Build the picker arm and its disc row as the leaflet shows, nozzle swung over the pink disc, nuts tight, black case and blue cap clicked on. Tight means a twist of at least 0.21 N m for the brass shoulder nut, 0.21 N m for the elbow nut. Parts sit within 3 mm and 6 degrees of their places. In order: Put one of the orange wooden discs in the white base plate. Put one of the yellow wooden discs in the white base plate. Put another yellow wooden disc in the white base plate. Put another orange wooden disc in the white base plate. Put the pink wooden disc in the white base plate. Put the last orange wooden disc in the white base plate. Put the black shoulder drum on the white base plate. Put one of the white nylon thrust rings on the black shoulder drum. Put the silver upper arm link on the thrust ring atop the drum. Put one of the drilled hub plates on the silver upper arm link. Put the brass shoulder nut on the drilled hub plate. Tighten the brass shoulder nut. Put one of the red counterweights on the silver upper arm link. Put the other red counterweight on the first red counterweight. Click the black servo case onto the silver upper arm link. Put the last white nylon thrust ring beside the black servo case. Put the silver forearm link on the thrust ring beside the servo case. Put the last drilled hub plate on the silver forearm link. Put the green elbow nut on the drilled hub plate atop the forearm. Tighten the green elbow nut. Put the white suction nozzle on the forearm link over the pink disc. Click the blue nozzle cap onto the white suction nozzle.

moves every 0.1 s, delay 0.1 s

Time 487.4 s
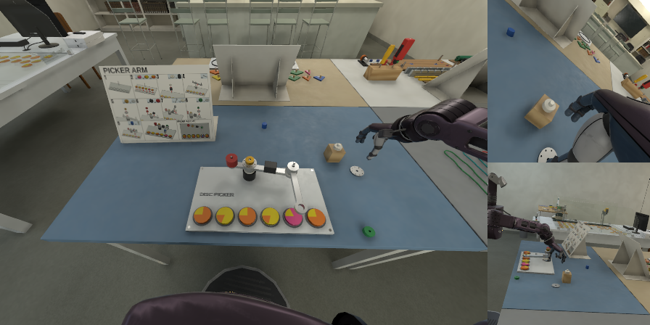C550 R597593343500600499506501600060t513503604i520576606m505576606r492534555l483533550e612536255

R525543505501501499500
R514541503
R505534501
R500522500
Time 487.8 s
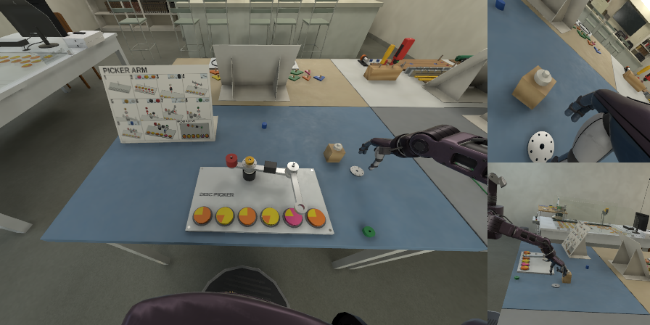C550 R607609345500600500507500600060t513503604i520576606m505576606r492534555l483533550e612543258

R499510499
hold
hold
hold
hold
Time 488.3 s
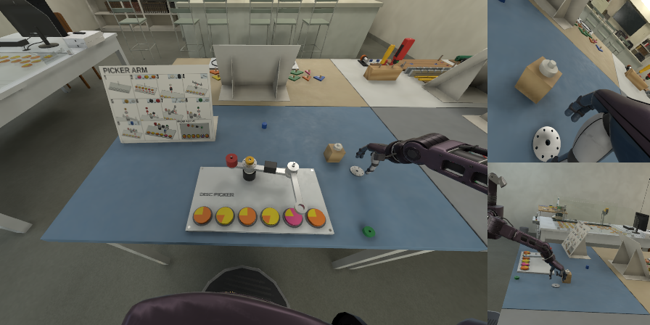C550 R608613345500600500507500600060t513503604i520576606m505576606r492534555l483533550e612546259

hold
R498498500
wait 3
Ri500501500m500499499
Rt500497500i498504500m499490497
Rt500492500i496509500m499470484
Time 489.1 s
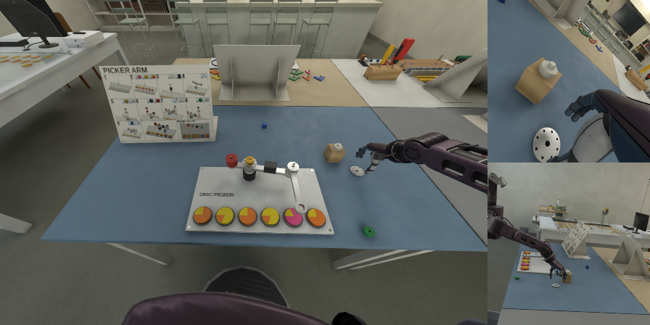C550 R607613345501600500507500600060t513503604i520576606m505575605r492534555l483533550e612546259

Rt500488499i494511498m500465469
Rt500490499i495508498m501474465
Rt500494499
hold
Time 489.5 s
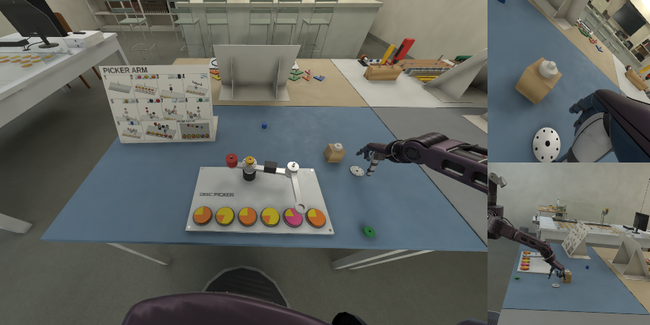C550 R607613345501600500507500600058t513492604i514586605m505539576r492534555l483533550e612546259

Rm500499495
Rm500500496
R499502498t500508501i499492499
R499506497t500511497i499488494
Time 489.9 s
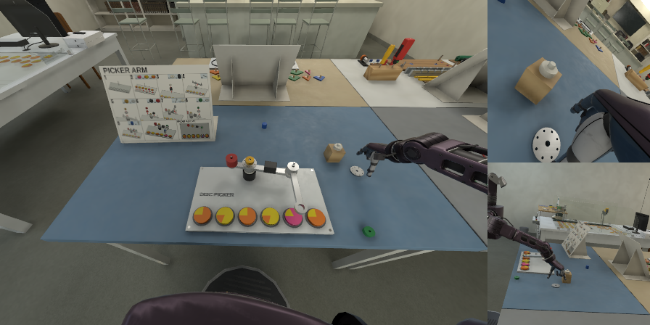C550 R607613345501600500507500600059t513490603i513587604m505536564r492534555l483533550e612546259

R499510497t500508498i500493497
R499512499t500505495i500497495
R499511500t500505499i500498500
R499509500t500510501i501490499m500500498r500500498l500500498
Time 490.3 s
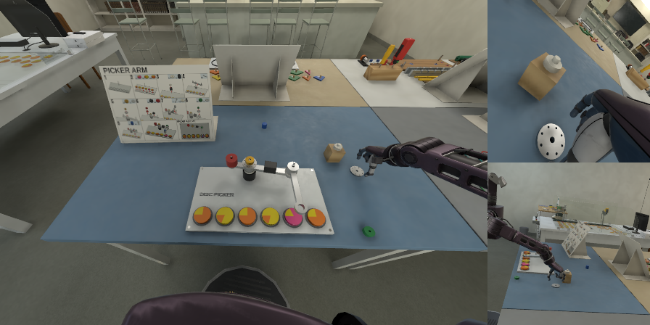C550 R607617344500600500507500600043t513500601i512577601m505536562r492534555l483533550e612547259

R498507499t500501497i500500498m500501500r499500500l499500500
R498507499t500504498i500497499m500500499l500500499
R499507499t500508498i500494500m500500498r500500498l500501498
R499507500t500497498i500503499m500500501r500500501l501500500
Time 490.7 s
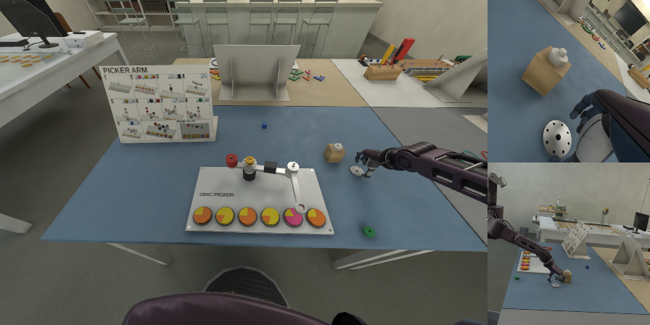C550 R607620344501600500507500600035t513506600i513572599m505537562r492534555l482533550e611549260

R499509500t500496498i500504499l500500501
R499510499t500501500i500499499m500500501r500500501l500500501
R499510499t500501495i500498494m500500501l500500501
R499508499t500502494i500498494
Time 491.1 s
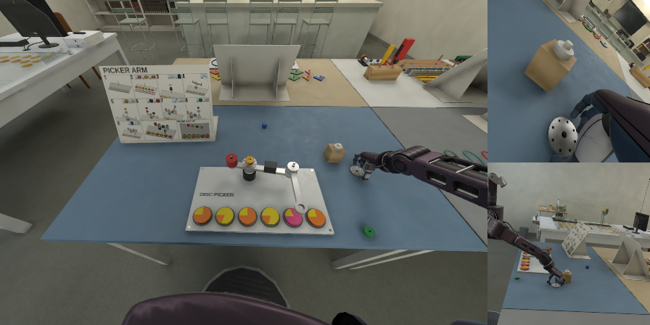C550 R607624344500600500507500600035t513506598i513572598m505537562r491534555l482533550e611550261

R499508500t500501494i500500494
R499507501t501503497i501497498
R499506500t501505498i500496499
Rt501505499i500495500
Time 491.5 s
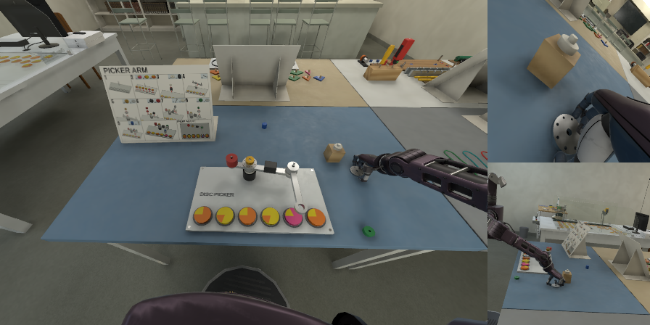C550 R608627344501600500507500600031t512509591i513569591m505537563r492534555l482533550e610552262

Ri500497500
Rt501506499i501493499m500500498l500500499
Rt501513498i502487497m500500497r500500498l500500498
Rt502518496i503483494l501500498
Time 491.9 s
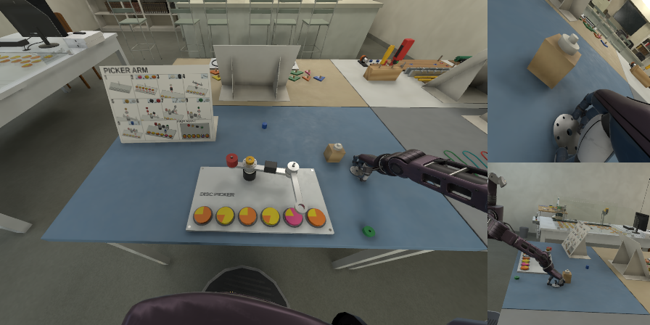C550 R608627345501600500507500600027t513512590i513567591m505537563r492534555l482533550e611552262

R499503499t501517496m500500497r500500498l501500498
R499500499t502518496i503483495m500500497r500500498l501501498
R499496500r500500498
R499491500t502517495m500500497r500500498l500500498
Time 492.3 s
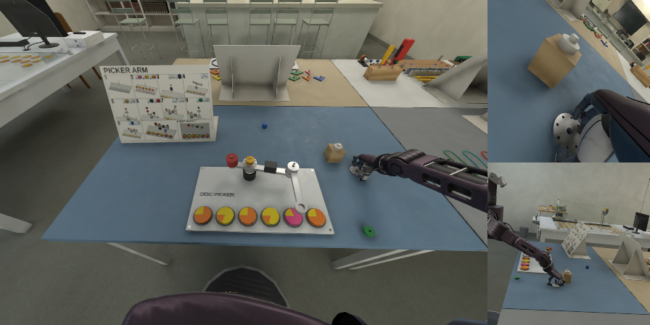C550 R608627344501600500507500600025t513514591i514566591m505537558r492534553l483533547e611552262

R499485499
R499479499i502483494m500500497r500500498l500500498
R499481499
hold
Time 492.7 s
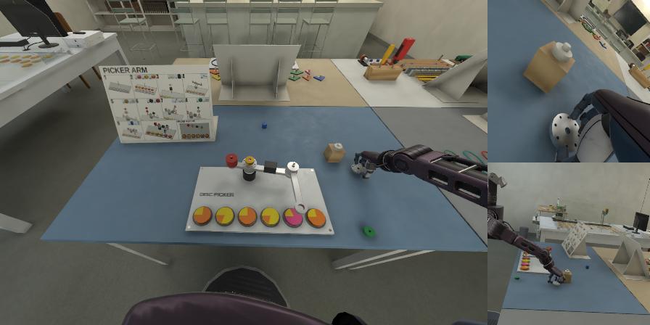C550 R608622344501600500507500600024t512514591i514566592m505537555r492534550l482533545e611550260

Rm500501498r500501498l500501498
R499499500
hold
R498496499
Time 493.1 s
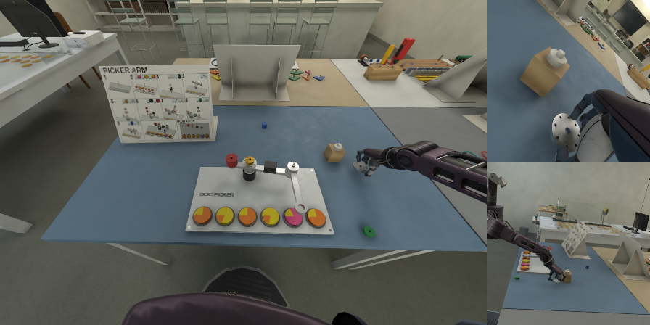C550 R607619344501600500507500600024t512514591i514566592m505538553r492535548l482534543e611549259

R498485499501499500500r500501499l500501500e501492497
R497471499501498501500
R493456498501497501500
R487448496501496500500
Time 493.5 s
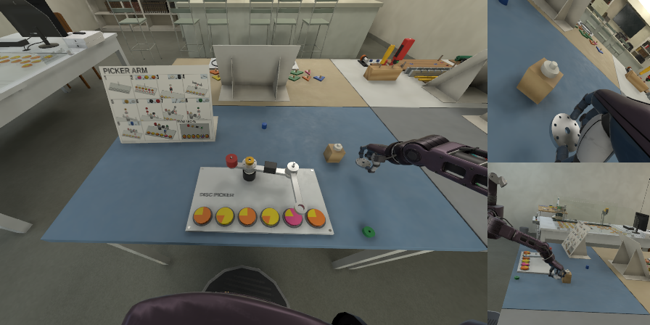C550 R607612344500600501505499600024t513515591i514566592m505538553r492535547l482535543e612546258

R477445495501495500500
R468450493501495500500
R459459492501494500500e500485493
R451469490501494501500e498485498
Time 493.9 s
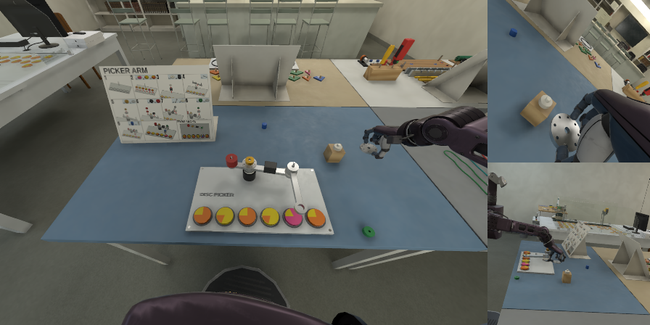C550 R597591342500600503498497600024t513515591i514566592m505538553r492536547l482535543e613540253

R445481489501494501500e497488502
R441489488501494501500e496491507
R440496488501495501500e495492511
R440499488501495501500
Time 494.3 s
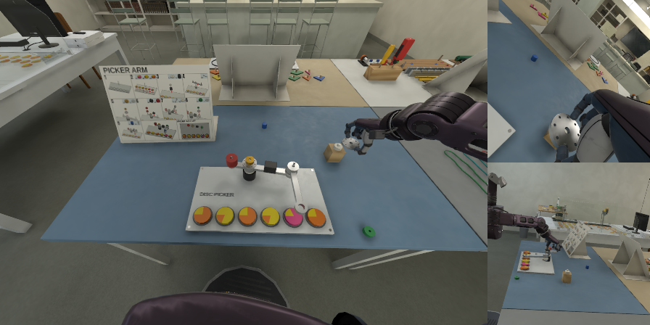C550 R578583338499600505491495599024t513515591i514566592m505538553r492536547l482535543e612535253

R441502488501494501500
R441504489501494501500
R445507489501494501500
R451510490501495501500e485497526
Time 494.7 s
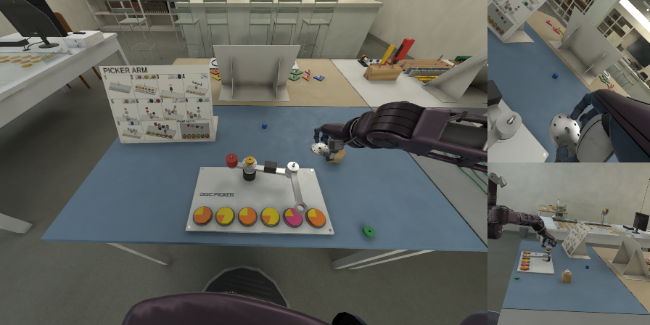C550 R551584332497600507483493598024t513515591i514566592m505538553r492536547l482535543e608532262

R464514492501496501500
R476516495
R489511497
R496504499500499500500
